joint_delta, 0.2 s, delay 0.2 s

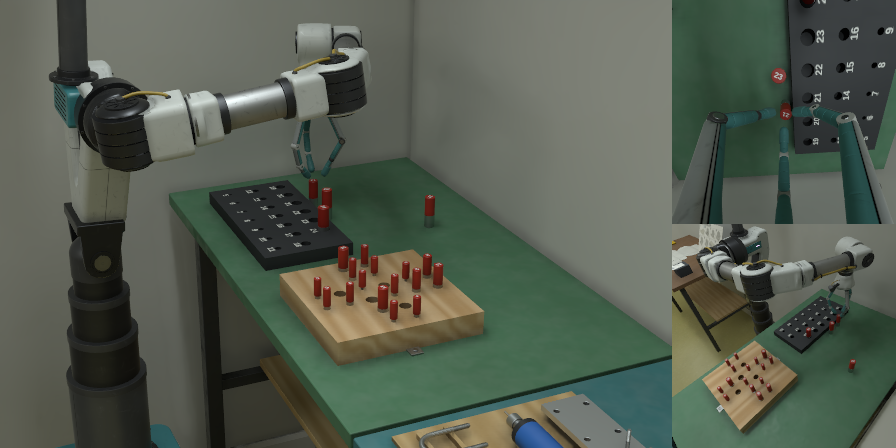R joints 101 9 -95 78 -82 88 104, 522 112 951, 0 0 -100, -82 58 0, 29, tips 0 -21 199, 18 10 199, -18 10 199. Torso joints 317. Base. Camera -356 -1986 1819, 37 84 -40, 91 -41 0

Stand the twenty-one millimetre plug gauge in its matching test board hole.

R501502487505503487501501t500500500i500500500m500500500 B500500500
